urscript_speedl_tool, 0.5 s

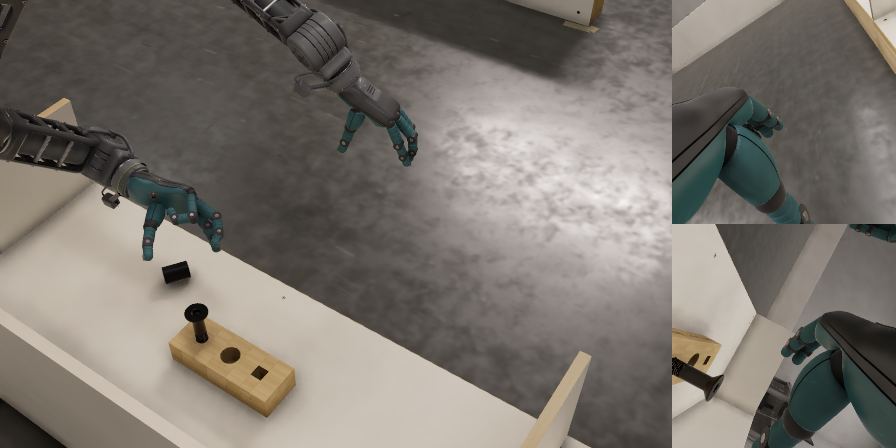R -268 968 917, 24 21 -95, 97 5 26, 90, tips 15 -6 124, 24 100 125, 6 99 125, -10 40 66. L 42 967 1136, 0 100 -3, -95 1 30, 96, tips 15 12 123, 21 -106 124, 4 -106 125, -13 -107 122. Camera 1151, -2 71 71, 100 3 0

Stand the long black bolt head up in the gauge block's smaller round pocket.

halt
